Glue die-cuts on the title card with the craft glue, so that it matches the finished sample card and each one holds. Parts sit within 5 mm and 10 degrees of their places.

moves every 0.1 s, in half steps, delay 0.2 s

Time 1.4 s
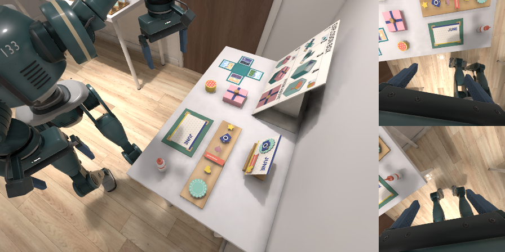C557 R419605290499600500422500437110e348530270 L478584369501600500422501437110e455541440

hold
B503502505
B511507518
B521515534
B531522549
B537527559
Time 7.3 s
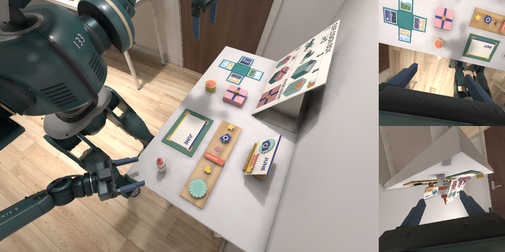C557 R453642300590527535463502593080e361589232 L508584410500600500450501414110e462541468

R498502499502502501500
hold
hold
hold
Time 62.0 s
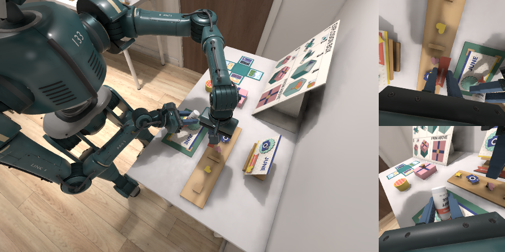C557 R500644358585543531534500406028e397645296 L516639329500600500413500550022e506577404

R498500499
R497494498
R496490495
R495490488
R491492483
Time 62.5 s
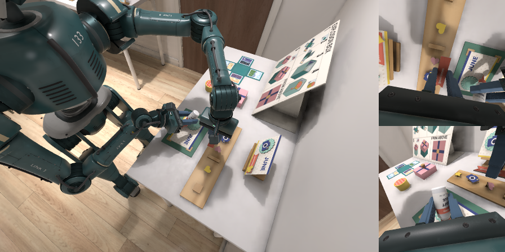C557 R499643357585543531534500406028e397645296 L516639329500600500413500550022e506577404

R488496480e493500476
R490502481 Le500492500
R495506488
R497508496 L500500500
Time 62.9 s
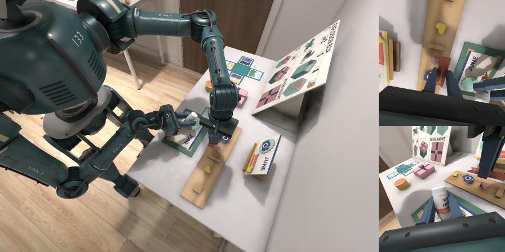C557 R497642353585543531534500406028e395645291 L516640329500600500413500550022e506576404

R498510499
R500506500
R500504500
hold
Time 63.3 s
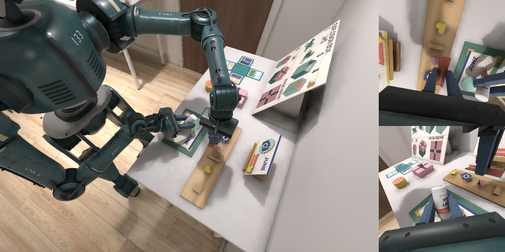C557 R497644352585543531534500406028e394645291 L516640329500600500413500550022e506576403

hold
R500498500
R498492499
R497486496
R494488490
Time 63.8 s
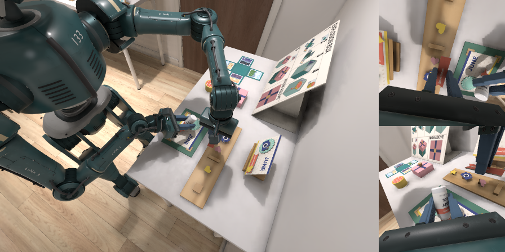C557 R497644352585543531534500406028e394645291 L516640329500600500413500550022e506576404

R489494482
R488500477
R488504480
R493508487
